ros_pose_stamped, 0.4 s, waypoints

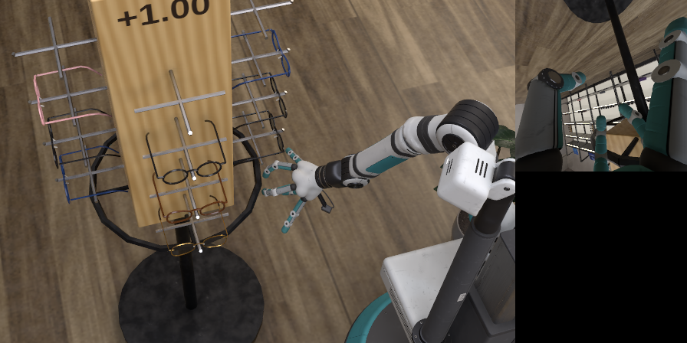R 476 393 648, 43 68 -59, 0 65 76, 69, tips 0 -51 147, 113 -37 129, 23 31 147, -23 31 147, -113 -37 129. Camera -625 792 2346, 56 -18 -81, -28 -96 2
pose: {position: {x: 0.4757, y: 0.3927, z: 0.6476}, orientation: {x: 0.093, y: 0.888, z: 0.406, w: 0.198}}
gripper: {position: 0.0692}
thumb: {thumb_x: 0.0000, thumb_y: -0.0505, thumb_z: 0.1470}
index: {index_x: 0.1126, index_y: -0.0371, index_z: 0.1293}
middle: {middle_x: 0.0228, middle_y: 0.0313, middle_z: 0.1471}
ring: {ring_x: -0.0228, ring_y: 0.0312, ring_z: 0.1471}
little: {little_x: -0.1126, little_y: -0.0371, little_z: 0.1293}

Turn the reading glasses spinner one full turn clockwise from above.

pose: {position: {x: 0.5173, y: 0.3898, z: 0.6771}, orientation: {x: 0.096, y: 0.823, z: 0.532, w: 0.171}}
gripper: {position: 0.0504}
thumb: {thumb_x: 0.0000, thumb_y: -0.0376, thumb_z: 0.1460}
index: {index_x: 0.1126, index_y: -0.0371, index_z: 0.1294}
middle: {middle_x: 0.0188, middle_y: 0.0259, middle_z: 0.1461}
ring: {ring_x: -0.0188, ring_y: 0.0259, ring_z: 0.1461}
little: {little_x: -0.1126, little_y: -0.0371, little_z: 0.1294}
